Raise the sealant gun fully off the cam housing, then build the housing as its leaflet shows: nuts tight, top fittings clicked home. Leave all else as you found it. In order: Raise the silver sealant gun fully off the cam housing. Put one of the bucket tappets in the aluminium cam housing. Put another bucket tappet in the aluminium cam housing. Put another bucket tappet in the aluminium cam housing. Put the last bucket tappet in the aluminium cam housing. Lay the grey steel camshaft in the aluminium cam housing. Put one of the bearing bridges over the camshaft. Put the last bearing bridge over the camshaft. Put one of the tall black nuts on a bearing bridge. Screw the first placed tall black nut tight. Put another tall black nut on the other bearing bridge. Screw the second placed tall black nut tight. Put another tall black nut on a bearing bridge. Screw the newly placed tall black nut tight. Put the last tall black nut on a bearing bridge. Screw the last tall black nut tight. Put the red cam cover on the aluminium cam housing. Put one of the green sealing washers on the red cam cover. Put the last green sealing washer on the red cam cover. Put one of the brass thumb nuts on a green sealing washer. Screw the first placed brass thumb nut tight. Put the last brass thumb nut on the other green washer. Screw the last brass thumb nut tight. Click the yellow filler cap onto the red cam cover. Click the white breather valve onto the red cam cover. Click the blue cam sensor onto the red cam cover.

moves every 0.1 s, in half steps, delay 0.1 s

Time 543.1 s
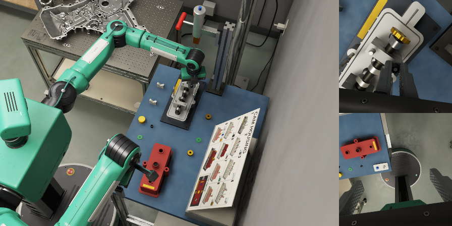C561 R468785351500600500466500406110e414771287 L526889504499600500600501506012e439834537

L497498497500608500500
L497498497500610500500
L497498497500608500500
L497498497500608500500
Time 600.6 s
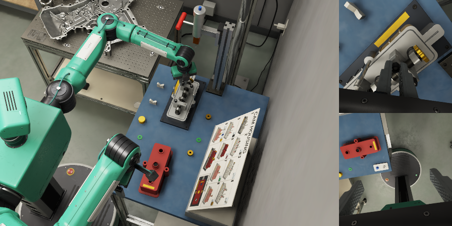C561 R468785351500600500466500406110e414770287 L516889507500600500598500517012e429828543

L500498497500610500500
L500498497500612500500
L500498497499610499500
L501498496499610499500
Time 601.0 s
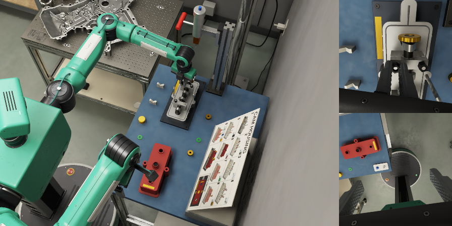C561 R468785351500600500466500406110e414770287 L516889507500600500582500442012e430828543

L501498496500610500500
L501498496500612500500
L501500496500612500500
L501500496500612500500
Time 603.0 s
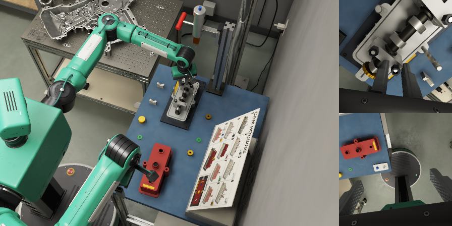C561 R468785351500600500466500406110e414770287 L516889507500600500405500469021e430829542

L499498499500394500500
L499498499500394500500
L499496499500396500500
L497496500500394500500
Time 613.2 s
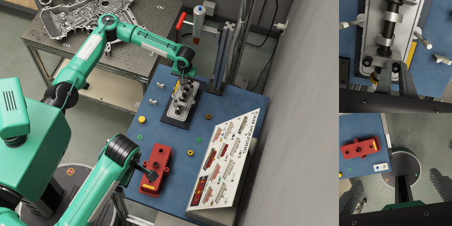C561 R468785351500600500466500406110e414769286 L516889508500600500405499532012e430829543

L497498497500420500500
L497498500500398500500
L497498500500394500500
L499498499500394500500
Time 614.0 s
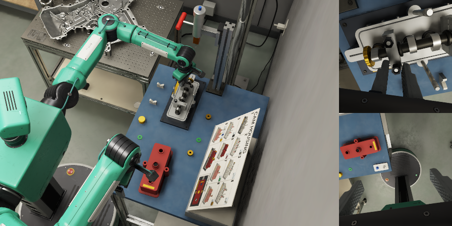C561 R468785351500600500466500406110e414769286 L516889507499600500438499422021e430830542

L497496497501396499500
L499498499500396500500
L499498499500396500500
L497498500500394500500
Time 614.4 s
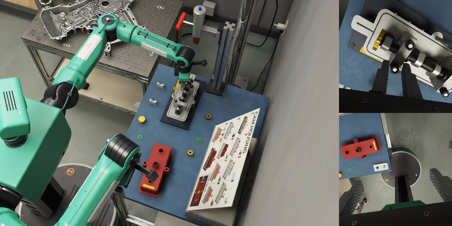C561 R468785351500600500466500406110e414769286 L516889507500600500508500400021e430829543

L497498500499396499500
L497498500499394499500
L496496499500396500500
L497496497500394500500
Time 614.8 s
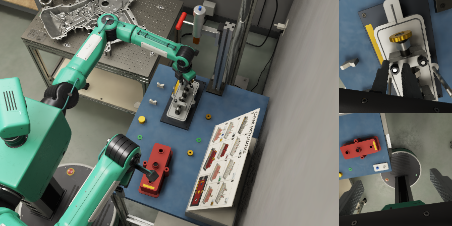C561 R468785351500600500466500406110e414769286 L516890508500600499575499433021e429829543

L499498499500396500500
L497498500500396500500
L497498500500396500500
L496496499500394500500
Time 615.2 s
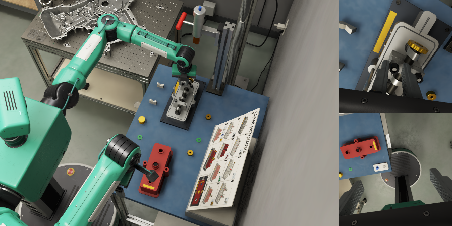C561 R468785351500600500466500406110e414769286 L516890508500600500600500503021e430829543

L499496499501402499500
L499496499501438499500
L499498499500474500500
hold
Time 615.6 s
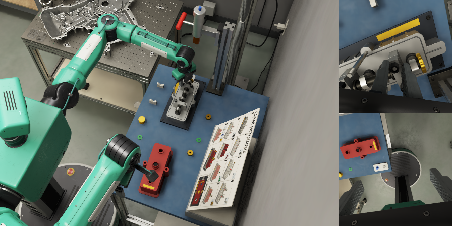C561 R468785351500600500466500406110e414769286 L516889508500600500578499563021e430829543

hold
L496496499500544500479
L496496499500586500500
L496498499500604500500
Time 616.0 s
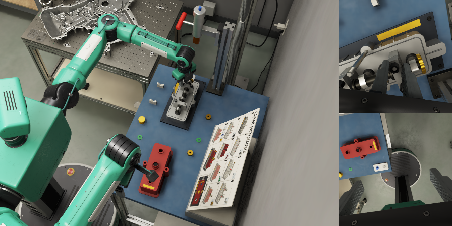C561 R468785351500600500466500406110e414769286 L516889508500600500583500556017e430829543

L497498500500606500500
L497498500500606500500
L499498501499606499500
L500498500499606499500
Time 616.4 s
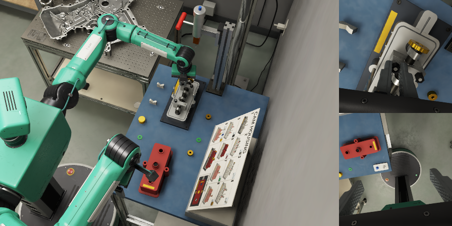C561 R468785351500600500466500406110e414769286 L516890507500600500599500484012e429829543

L500498500501604499500
L500498500501606499500
L499498499500606500500
L499498499500606500500
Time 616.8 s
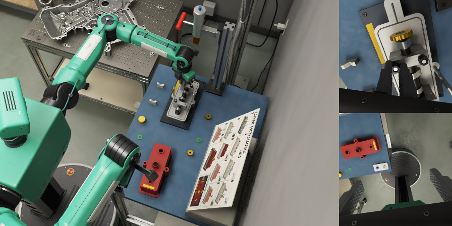C561 R468785351500600500466500406110e414769286 L516890507500600500560500420012e429829543

L499498499499604499500
L499498499499606499500
L499498499500604500500
L499498499500604500500
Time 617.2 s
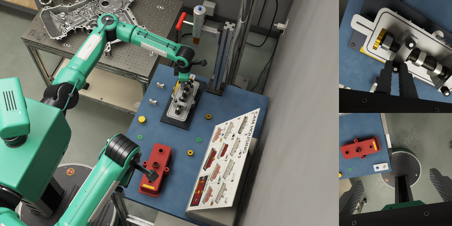C561 R468785351500600500466500406110e414769286 L516890507499600499488499401012e429829543

L499498499499606499500
L499498499499606499500
L499498499499606499500
L499498499500604500500
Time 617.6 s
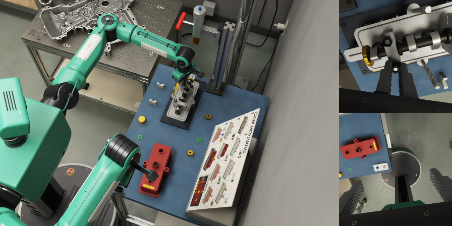C561 R468785351500600500466500406110e414769286 L516890508499600500423499436012e429829543

L499500499500604500500
L499500499500604500500
L497500497500598500500
L497498497500564500500
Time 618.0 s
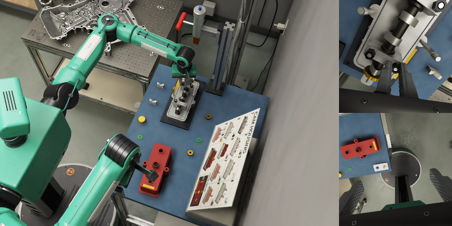C561 R468785351500600500466500406110e414769286 L516890508499600500400499507012e430830543

L497498497500520500514
L497498497500462500509
L497498497500418500500
L499498499500398500500
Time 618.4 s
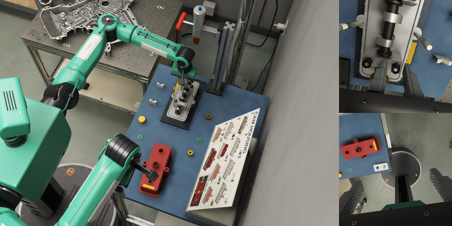C561 R468785351500600500466500406110e414769286 L516890507499600500403499524024e430830543

L497498500500394500500
L497498500500394500500
L497496500500396500500
L497496500500396500500
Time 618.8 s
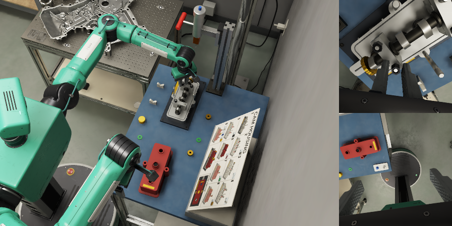C561 R468785351500600500466500406110e414769286 L516890507499600500413499451021e430830543

L497496497500394500500
L497496497501394499500
L497496500500394500500
L497496500500396500500
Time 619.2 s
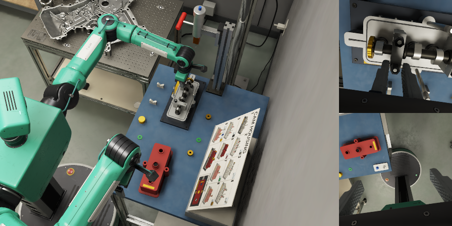C561 R468785351500600500466500406110e414769286 L516890507500600500471500404021e429830543

L497498500500396500500
L497498500500396500500
L497496500500396500500
L499496499500396500500
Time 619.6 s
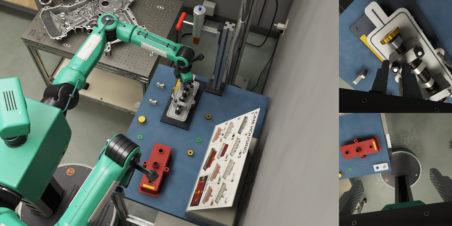C561 R468785351500600500466500406110e414769286 L516890508500600500545500411021e429829543

L497498497500394500500
L496498499500394500500
L496496499500396500500
L497496500501396499500
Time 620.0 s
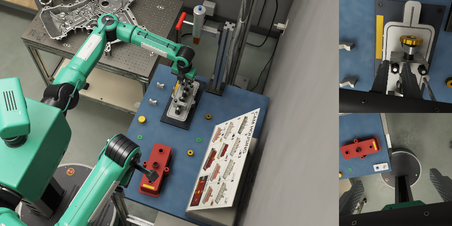C561 R468785351500600500466500406110e414769286 L516890508500600500594500467021e429829543

L499496499501396499500
L499498499500394500500
L497498500500400500500
L497498500500438500500
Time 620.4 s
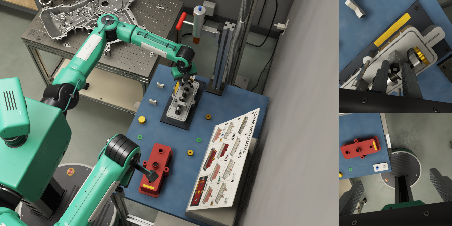C561 R468785351500600500466500406110e414769286 L516889508500600500591500541021e429830543

L497496497500484500479
L497496497500538500500
L497498497500580500500
L499498499499602499500
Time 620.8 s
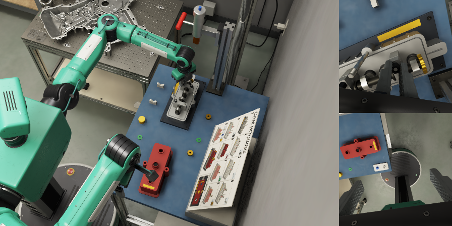C561 R468785351500600500466500406110e414769286 L516890507500600500583500555012e430830543

L499498499499606499500
L499498499500608500500
L499498499500606500500
L499498499500604500500
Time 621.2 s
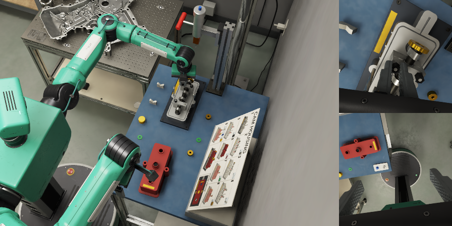C561 R468785351500600500466500406110e414769286 L516890507500600500599500483012e429830543

L499498499500606500500
L499498499499604499500
L499498499499606499500
L499498499500606500500
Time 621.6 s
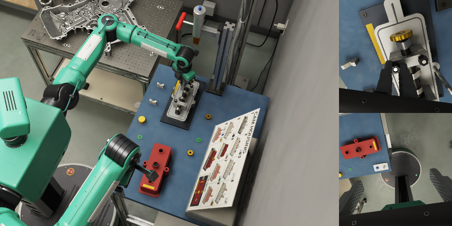C561 R468785351500600500466500406110e414769286 L516890507500600500560500420012e429830543

L499498499500604500500
L499498499499604499500
L499498499499606499500
L499498499499606499500
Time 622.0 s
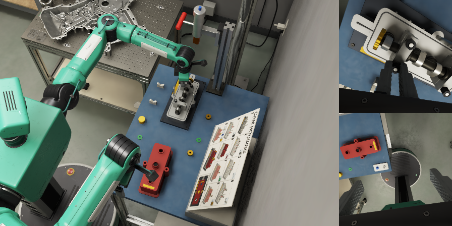C561 R468785351500600500466500406110e414769286 L516890507499600500489500401012e430830543

L499498499500606500500
L499498499500606500500
L499498499499604499500
L499498499499604499500
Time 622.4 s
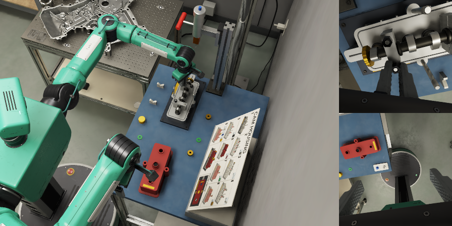C561 R468785351500600500466500406110e414769286 L516890507499600500423499437012e430830542

L499498499500604500500
L499498499500606500500
L499498499499598499500
L499498499499562499500
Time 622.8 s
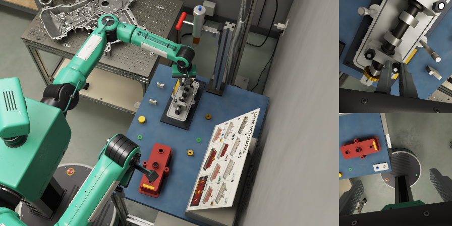C561 R468785351500600500466500406110e414769286 L516890507499600500400499507012e430830542

L499498499500524500500
hold
hold
L499498499501456499514
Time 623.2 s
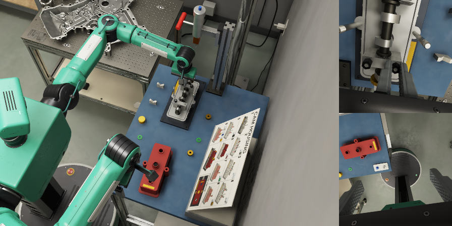C561 R468785351500600500466500406110e414769286 L516890507499600500406499535012e430830542

L499498499501412499509
L499496499500392500500
L496496499500390500500
L496496499500390500500
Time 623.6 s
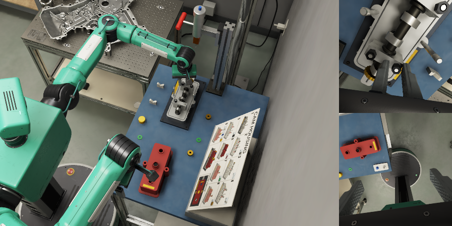C561 R468785351500600500466500406110e414769286 L516890507499600500401500486021e430830542

L496496499500392500500
L497496500500392500500
L497498500500392500500
L497498500500392500500
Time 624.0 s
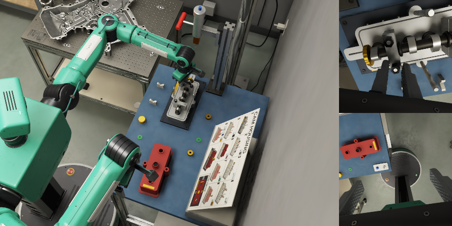C561 R468785351500600500466500406110e414769286 L516890507500600500440499420021e430830543

L496498499500390500500
L496498499500390500500
L497498497500392500500
L499496499500392500500
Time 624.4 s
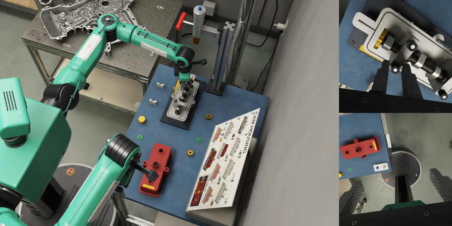C561 R468785351500600500466500406110e414769286 L516890507500600499514500401021e429830543

L497498500500392500500
L497498500500392500500
L497498500500400500500
L497496500501436499500
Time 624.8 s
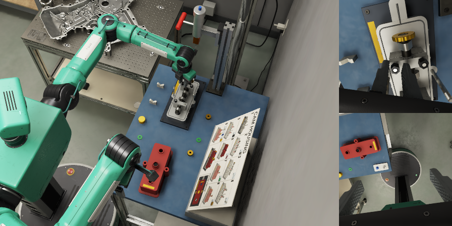C561 R468785351500600500466500406110e414769286 L516890508500600499580500440021e429830543

L496496499501480499479
L496496499500538500500
L499498499500584500500
L499498499500604500500
